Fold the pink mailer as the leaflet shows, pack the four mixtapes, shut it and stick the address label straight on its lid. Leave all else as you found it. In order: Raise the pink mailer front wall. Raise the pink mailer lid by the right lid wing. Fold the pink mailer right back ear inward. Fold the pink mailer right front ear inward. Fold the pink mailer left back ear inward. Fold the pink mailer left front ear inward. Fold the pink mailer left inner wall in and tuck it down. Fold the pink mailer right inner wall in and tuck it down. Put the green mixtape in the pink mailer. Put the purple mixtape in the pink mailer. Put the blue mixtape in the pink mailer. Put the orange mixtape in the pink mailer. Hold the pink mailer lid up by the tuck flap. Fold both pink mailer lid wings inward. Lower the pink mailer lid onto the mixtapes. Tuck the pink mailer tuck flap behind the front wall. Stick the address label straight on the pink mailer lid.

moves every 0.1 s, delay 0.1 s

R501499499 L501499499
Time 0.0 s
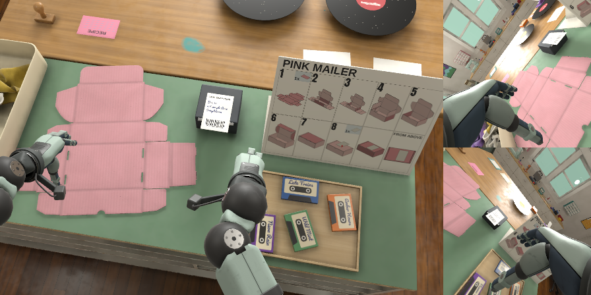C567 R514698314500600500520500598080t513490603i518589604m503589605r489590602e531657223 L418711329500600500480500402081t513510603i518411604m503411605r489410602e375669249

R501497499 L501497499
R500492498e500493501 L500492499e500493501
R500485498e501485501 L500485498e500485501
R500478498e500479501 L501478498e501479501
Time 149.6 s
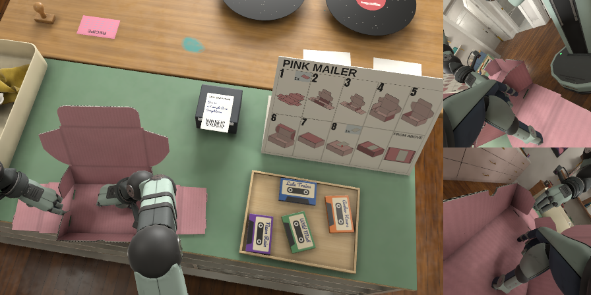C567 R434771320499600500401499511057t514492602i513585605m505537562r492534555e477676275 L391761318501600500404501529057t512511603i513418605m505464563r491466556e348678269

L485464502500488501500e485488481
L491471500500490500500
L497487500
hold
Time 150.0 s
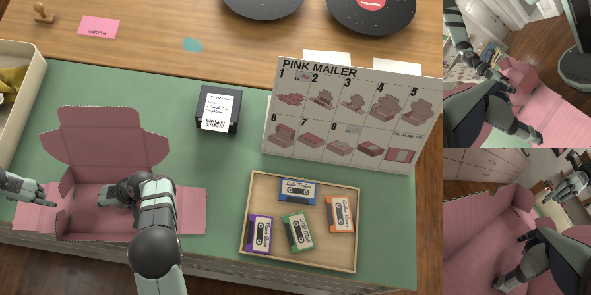C567 R434771320499600500401499511057t514492602i513585605m505537562r492534555e477676275 L387751318501600500401501517060t512510603i513411604m505464563r491466556e343674262

R503507498499501499500
hold
hold
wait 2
L493500495500496499500t500493501i500501500
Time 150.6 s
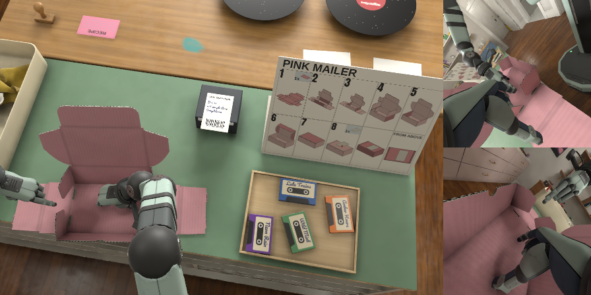C567 R434771320499600500401499511057t514492602i513585605m505537562r492534555e477676274 L387751318500600500401500517060t512510603i513411604m505464563r491466556e344674263

L485501491500492498500t500491499i500504501
L478504488500489497500t500488495i500507501
L474507487500486497500t500489489i500510496
Ri500490502 L475510487500484497500t501489488i500511491
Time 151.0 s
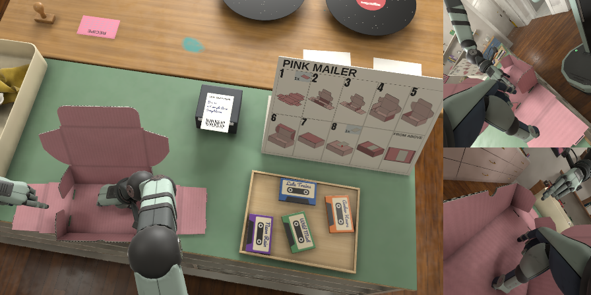C567 R434771320499600500401499511056t514492602i513585605m505537562r492534555e477676274 L380752315504600500400504504046t512499601i513417605m505464563r491466556e334675255

L480512488500485496500t501489492i500510488
L484514490500486496500t501489496i500509490
L487517492500486497500t500495499i501509495
L489523495500487498500t500497499i501509498
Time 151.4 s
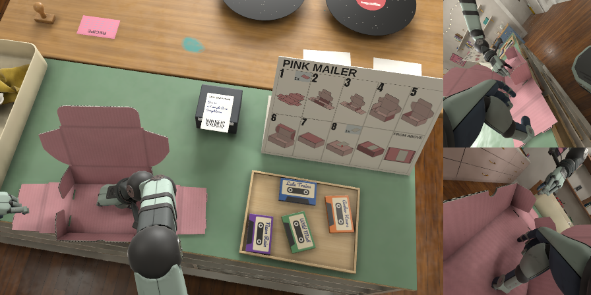C567 R434771320499600500401499511056t514492602i513584605m505537562r492534555e477676275 L371758310509600502402509482025t514486591i513432592m505464563r491466556e324681246

L491529497500489498500t500498500i500503500
L494529498500491499500t500499500i500501500
L497523499501494499500t500497499i501505498m500500499r500500499
L499513499t500502500i500502500r501500500
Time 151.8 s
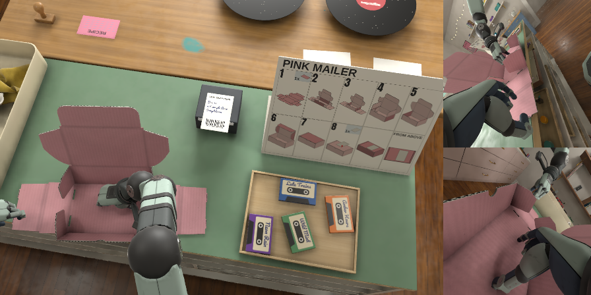C567 R434771320499600500401499511056t514491602i513584605m505537562r492534555e477676275 L368769309511599504406512467020t514483591i513437592m505464563r491466556e321688245

L501504499501499500500t500499500r501500500
Lr500500501
hold
hold
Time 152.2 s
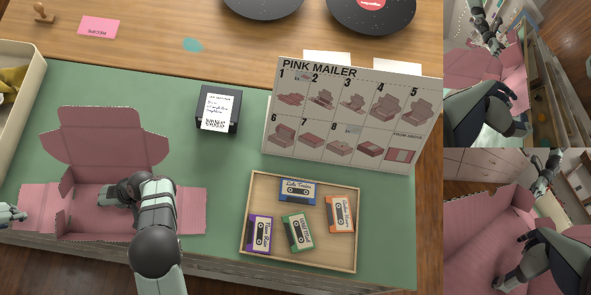C567 R434771320499600500401499511056t514492602i513584605m505537562r492534555e477676275 L368772309512599505407512466018t513482591i514439592m505464562r492466556e320688244

hold
hold
hold
hold
Ri501490502
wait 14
Ri500490502
hold
hold
hold
hold
hold
hold
L501500500501501497500
L501501500502503493500
L502502499503504489500
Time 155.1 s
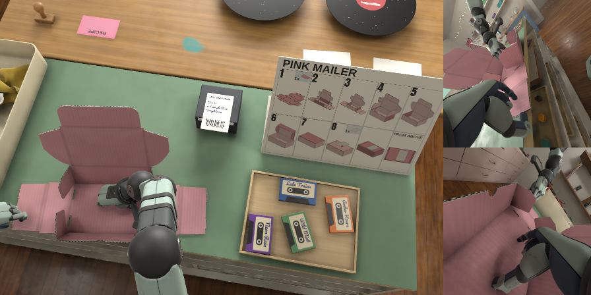C567 R434771320499600500401499511056t514492602i513584605m505537562r492534555e477676275 L368772309515599505407516467018t513482591i514439592m505464562r492466556e320690244

L503503499504505487500
L505505498505506486500
L506507498504506487500
L509506499503504490500
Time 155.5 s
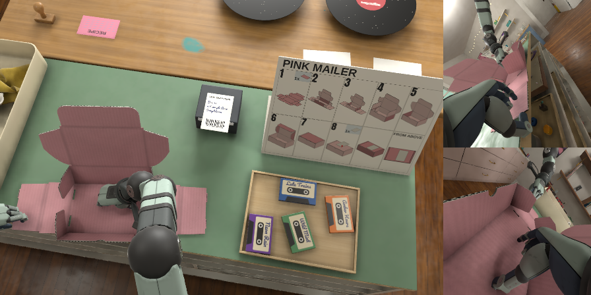C567 R434771320499600500401499511056t514492602i513584605m505537562r492534555e477676275 L370774309534594509409535476018t513482591i514439592m505464562r492466556e317698244

L511503499502502494500
L512501499
L510500499500500499500
hold
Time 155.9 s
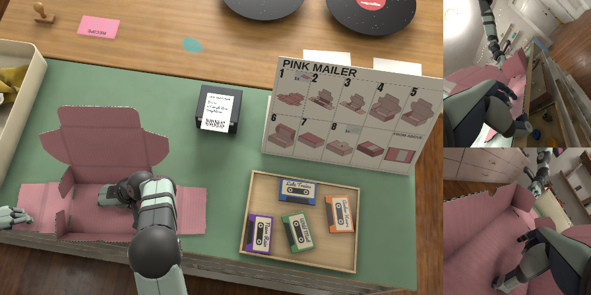C567 R434771320499600500401499511056t514492602i513584605m505537562r492534555e477676275 L374775309541591510412542479018t513482591i514439592m505464562r492466556e318701246

hold
Ri501490502
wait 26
Ri500490502
hold
L501498500
L501495500500500501500
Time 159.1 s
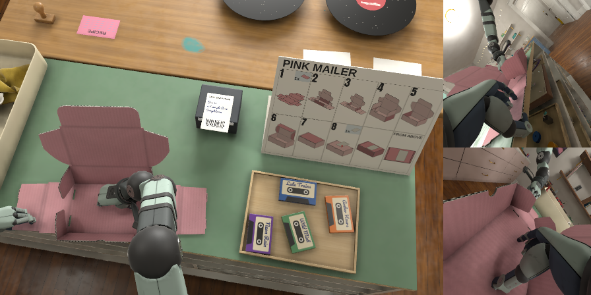C567 R434771320499600500401499511056t514491602i513584605m505537562r492534555e477676275 L374775309541590510412543479018t513482591i514439592m505464562r492466556e318701246

L501491499
L502486500500501502500
Ri500491502 L503482500499502503500
L505479501499502504500
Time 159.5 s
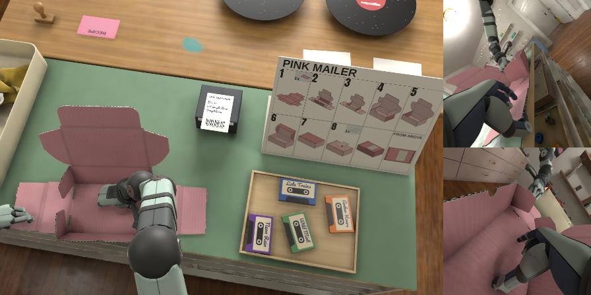C567 R434771320499600500401499511056t514491602i513584605m505537562r492534555e477676275 L375770309539592509411540480018t514482591i514439592m505464562r492466556e318697244

L507478502499503505500e503487501
L508478504499505505500
Ri501492501 L510479507499506505500
L512480511499506505500t500500499
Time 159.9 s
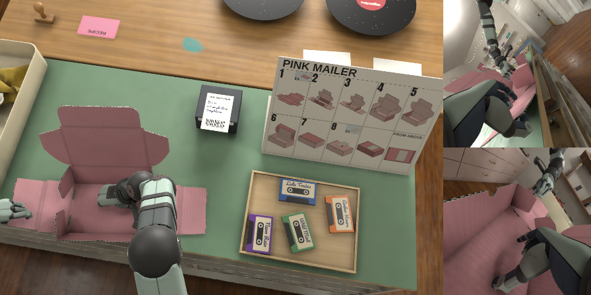C567 R434771320499600500401499511056t514492603i513584605m505537562r492534555e477676275 L377761310533594506407534485018t514482591i514439592m505464562r492466556e320691246

Ri501493501 L514482513499505504500
L514483514500505504500
Ri500492502 L513485513500505504500
Ri500491502 L511488511500504503500
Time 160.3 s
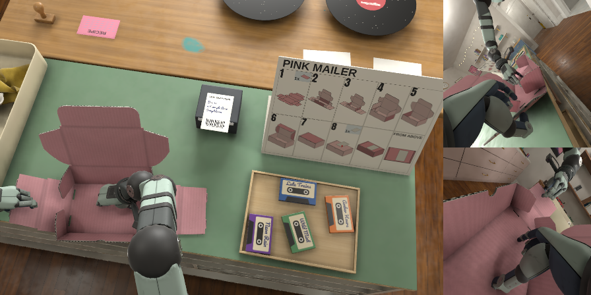C567 R434771320499600500401499511056t514492603i513585605m505537562r492534555e477676275 L383754316528596503404528492019t514483590i514439592m505464562r492466556e327685253

Ri500490502 L508493509500503502500
L505497504
hold
L501499499
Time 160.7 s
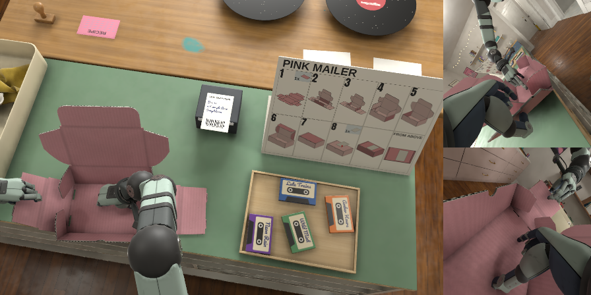C567 R434771320499600500401499511056t514492603i513584605m505537562r492534555e477676275 L385752318526596502404526495019t514483590i514439592m505464562r492466556e329684256

hold
hold
Lt500499501
hold
hold
hold
hold
hold
Lt500499499
Ri501490502
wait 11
Ri500490502
hold
hold
hold
hold
hold
R505500496499503499500 Lt499499500
R506491495499505499500
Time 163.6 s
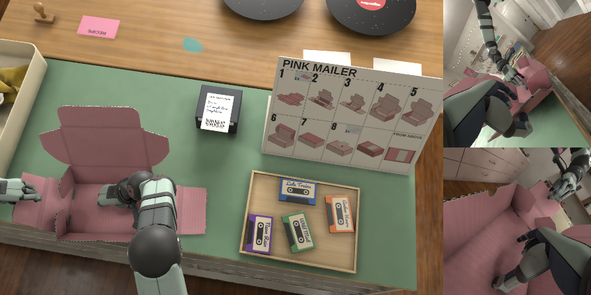C567 R434771320499600500401499512056t514492603i513584605m505537562r492534555e477675274 L384752318526596502404526495018t514482590i514439592m505464562r492466556e329684256

R507480494500508499500t500499500
R508473492500510499500t497497501i500498500 Lt500499500
R508472491500512499500i500510498
R507475492500514499500i500513497 Lt501500500
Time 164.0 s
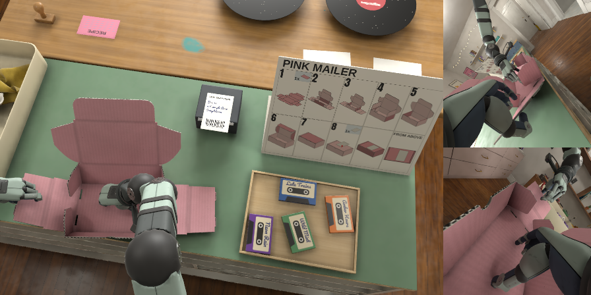C567 R437762318500600500403500524053t514490603i513575607m505537562r492534555e477665267 L385752318526597502404526495018t513482591i514439592m505464562r492466556e329684255

R507478491500516499500i500512497
R507481489499516499500e500479478
R507483487499516499500e504481478
R507487486499516499500e502484479 L501499499
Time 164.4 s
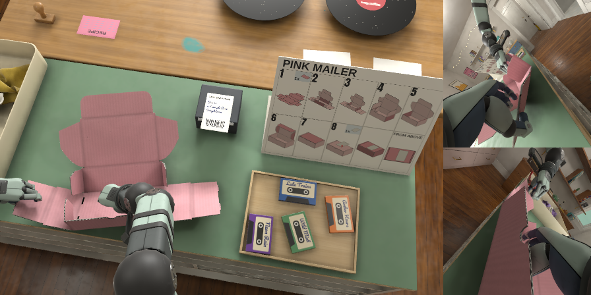C567 R439753314502600499411502546060t513490603i513588604m505537562r492534555e477655257 L384752318526596502404526495018t514482591i514439592m505464562r492466556e329684255

R506492487500516499500e498487482
R505497487500516499500e498490486
R505500486499516499500e502491489
R505501485499516499500e504492490
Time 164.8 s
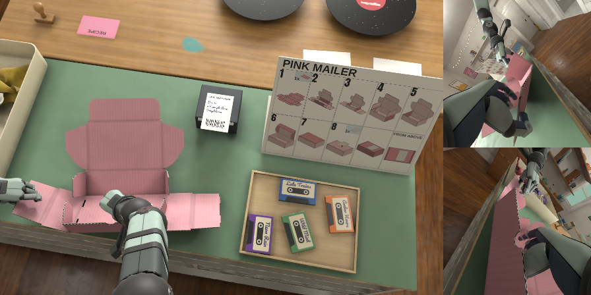C567 R441751308502600498424503565060t513490603i513589604m505537562r492534555e477650250 L384752318526596502404526495018t514482591i514439592m505464562r492466556e329684255

R504501484500515499500t500499500e503493489
R503501484500515500500e497494488
R503501485500516500500e495496490
R502502487500516500500e497497493
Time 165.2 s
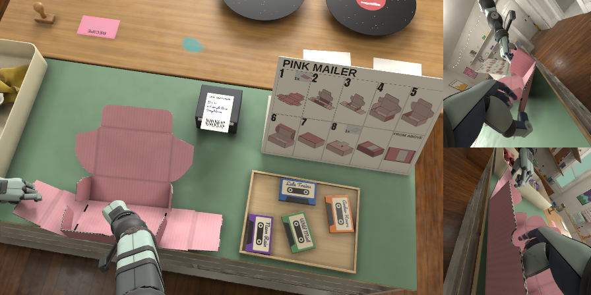C567 R443751302502600496441504581061t512489603i513589604m505537562r492534555e477647245 L385752318526597502404526495018t514482591i514439592m505464562r492466556e329684255

R502502490500516500500e498498496
R501503493499515499500e498501500
R500511494499511499500e497506509
R498521495500508500500e497512520
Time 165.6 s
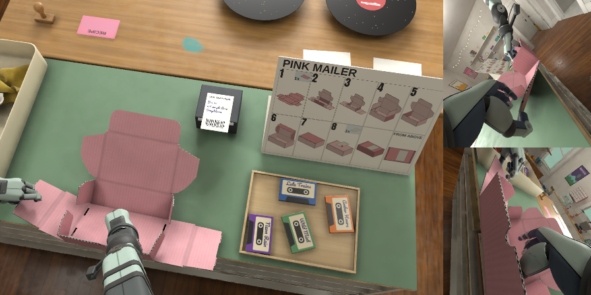C567 R443753298502600495461505592061t512489603i513589604m505537562r492534555e476647245 L384752318526597502404526495018t514482591i514439592m505464562r492466556e329684256

R498529497500506500500e498518530
R499532499500504500500e494522531
R500529500e491521525
R502523500501501500500e491517518
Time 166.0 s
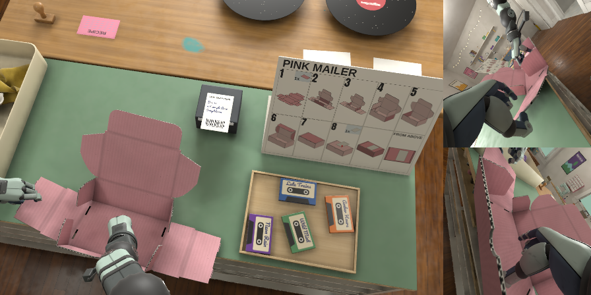C567 R442765298502600494468506595061t513489603i513589604m505537562r492534555e474655256 L385752319526597502404526495018t514482591i514439592m505464562r492466556e329684256

R502516499
R502510500
hold
hold
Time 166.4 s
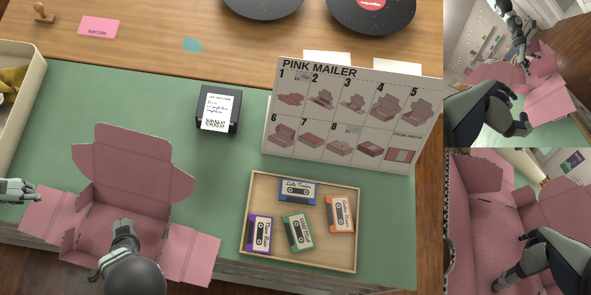C567 R442770298501600496469504595061t513489603i513589604m505537562r492534555e473658259 L384752318526597502404526495018t514482591i514439592m505464562r492466556e329684256

hold
hold
hold
hold
hold
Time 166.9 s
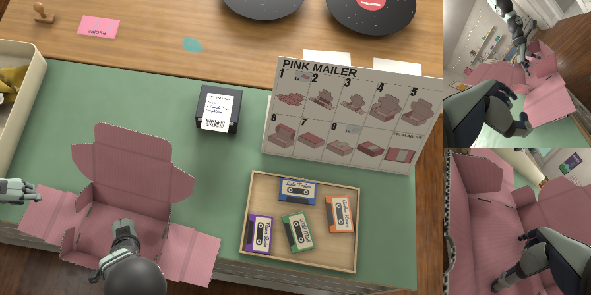C567 R442770298501600497469503595061t513489603i513588604m505537562r492534555e473658259 L385752318526597502404526495018t514482591i514439592m505464562r492466556e329684256

hold
Ri500501499
Ri500500499
Ri500499500
R502504499i500497501
Ri500495502
Ri500494502
Ri500492502
Ri500491502
Ri501490502
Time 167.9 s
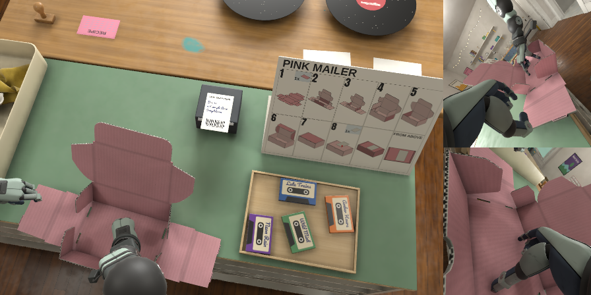C567 R442770299500600498469502595060t513489603i513586604m505537562r492534555e473658259 L384752318526597502404526495018t514482591i514439592m505464562r492466556e329684256

Ri501489503
Ri501488503
Ri500489503
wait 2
R503502495499501499500e501501502
R504498494501502500500e503500500
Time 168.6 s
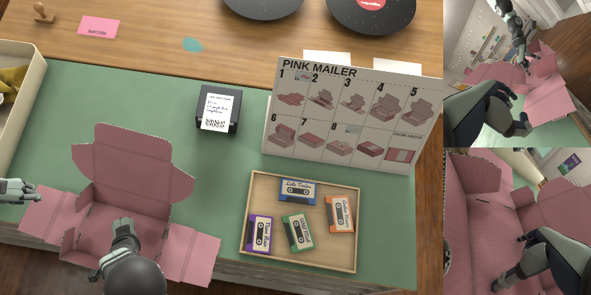C567 R442770299500600498469502595059t513489603i513585605m505537562r492534555e473658259 L384752318526597502404526495018t514482591i514439592m505464562r492466556e329684256

R511497498501503500500e509499501
R518497503500502500500e516499503
R523498510i500499500e522500507
R522498517i500510498
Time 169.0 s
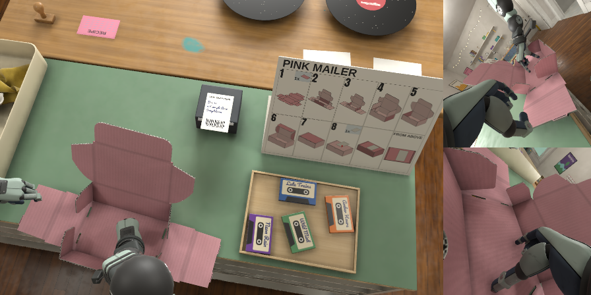C567 R447769299500600500472500596054t513489603i513575607m505537562r492534555e479657260 L384752318526597502404526495018t514482591i514439592m505464562r492466556e329684255

R515499520i500513497
R508500520i500511497
R505500522501500500500
R505500523i499504498
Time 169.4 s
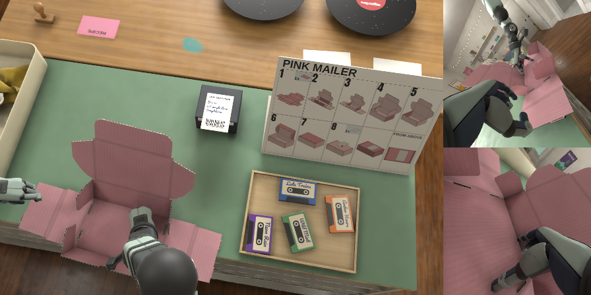C567 R453769308500600499472501596059t513489603i513586605m505537562r492534555e485659263 L385752318526597502404526495018t514482591i514439592m505464562r492466556e329684255

R505501525i499505498
R506501527
R505500527
R505499527
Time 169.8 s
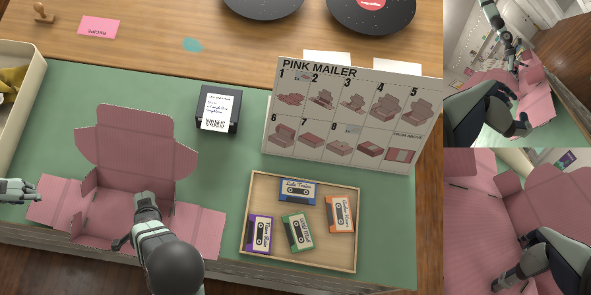C567 R455770319500600500472500596060t513489603i513587605m505537562r492534555e487663267 L385752318526597502404526495018t514482591i514439592m505464562r492466556e329684255

R502500523i500503499
R501500518
R501499509
R501499502i500501500
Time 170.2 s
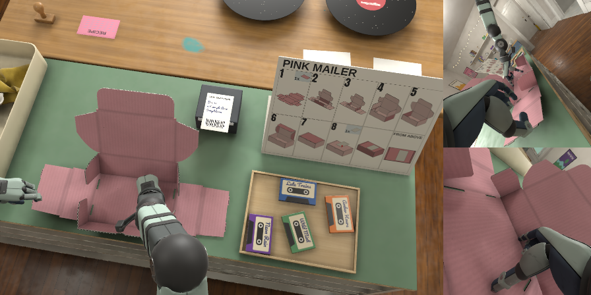C567 R455770329500600500472500596061t513489603i513589604m505537562r492534555e488666269 L384752319526597502404526495018t514482591i514439592m505464562r492466556e329684255

hold
hold
R502492498 L501499502500501500500
R502483496499500500500 L501500505500502500500
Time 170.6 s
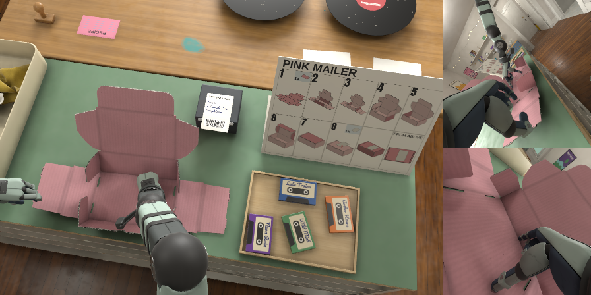C567 R456769329500600500472500596061t513489603i513589604m505537562r492534555e488665268 L384752319526596502404526495018t514482591i514439592m505464562r492466556e329684256

R503472491498500500500 L501502508500503500500
R503465484497500499500 L500503510500503500500
R502460476498501499500 L500506511500503499500
R501462469498502500500 L499508512
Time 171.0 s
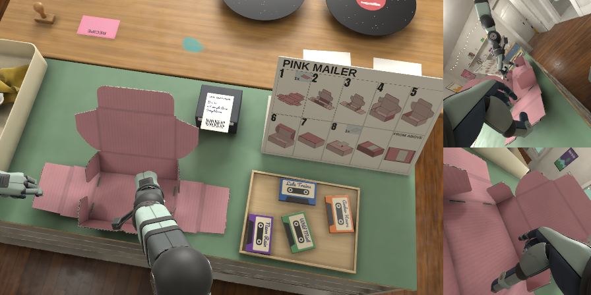C567 R456753321501600497473503596061t513489603i513590604m505537562r492534555e490655258 L384755324527596500404527500018t514482591i514439592m505464562r492466556e332687261

R500478459498503500500 L498511513500501499500
R499496452498503500500 L498513514500501498500
R499506460499503499500 L499515513500501498500
R499509473 L500515511500501499500
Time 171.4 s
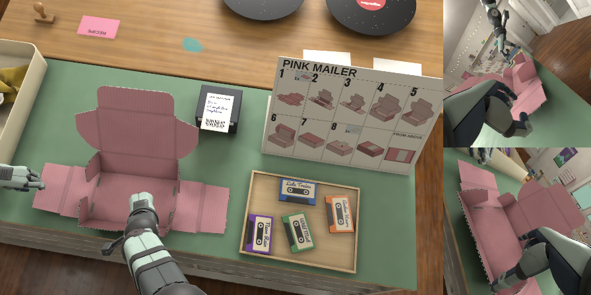C567 R456750305501600495477505597061t513489603i513590604m505537562r492534555e489647247 L383759329529596499404529501018t514482591i514439592m505464562r492466556e336693267

R500518486500501500500 L501514507501501499500
R501528495 L502512503501501499500
R501533499 L503510501500501499500
R501532500 L503509500500501499500
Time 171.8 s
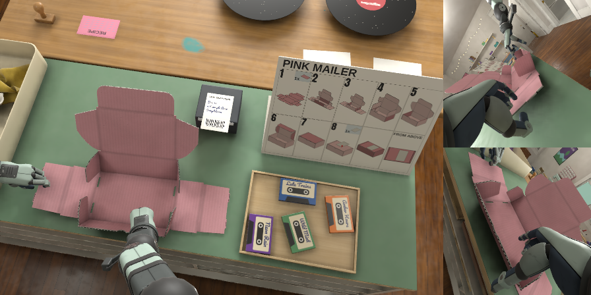C567 R455761302501600495478505597061t513489603i513590604m505537562r492534555e485651254 L384765332531595499405531503018t514482591i514439592m505464562r492466556e338699270

R501526500 L502507500
R501521499 L503505499
R500515498 L504502499
R500510498
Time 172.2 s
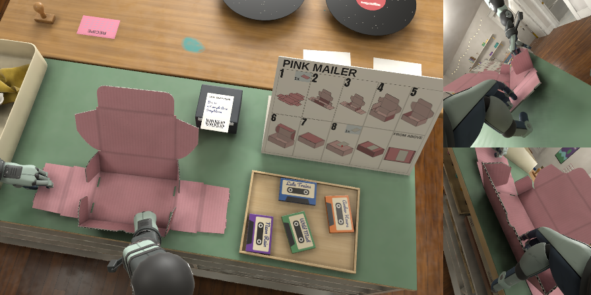C567 R455770302501600496478505597061t513489603i512590603m505537562r492534555e482657261 L385768332531595499405531503018t514482591i514439592m505464562r492466556e338700271

Ri500499500 L502500498
R501504498
Ri501498501
Ri502498501m500499501
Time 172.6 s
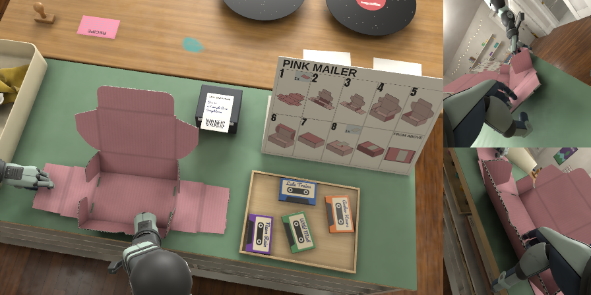C567 R455771302501600497478503597062t513489603i512590603m505537562r492534555e482658261 L385768332531595499405531503018t514482591i514439592m505464562r492466556e338700271

L501499500
Ri502497501 L502499500
R501503500 L505499499
R501503502497500499500 L509499498500500499500
R502503503i502497501 L512499498500500498500
